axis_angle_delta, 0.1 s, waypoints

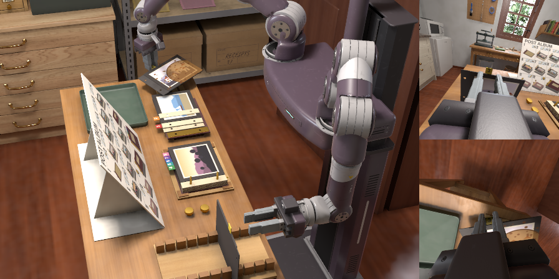R 409 -527 923, -7 -8 -99, -89 -44 9, 18. L 393 388 1019, 100 -6 -1, -6 -100 1, 28. Base. Camera 842 1343 2129, -26 -73 -63, -95 32 2

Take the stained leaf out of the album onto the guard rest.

right position: -1.4 -1.3 -0.5; rotation: 0.13 -0.14 -0.98 13.0; gripper: 0.0
left position: 0.0 0.1 0.0; rotation: -0.98 0.10 0.15 0.1
base: 0.1 0.0 0.0
